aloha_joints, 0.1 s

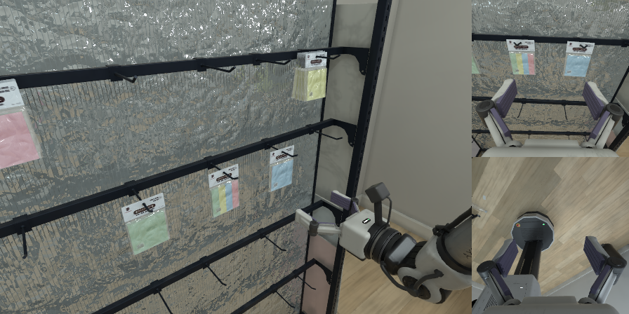R joints 157 0 78 0 -79 0, 563 -249 1172, 0 0 -100, 0 -100 0, 96. L joints 130 -18 105 64 69 164, 685 303 1027, 71 71 0, 71 -71 0, 96. Torso joints 579. Camera 168 375 1383, 88 15 -44, 16 -99 -2
[2.270, -0.307, 1.828, 1.119, 1.203, 2.864, 1.00, 2.735, 0.000, 1.361, 0.000, -1.372, 0.000, 1.00, 0.579]

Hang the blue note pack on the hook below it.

done
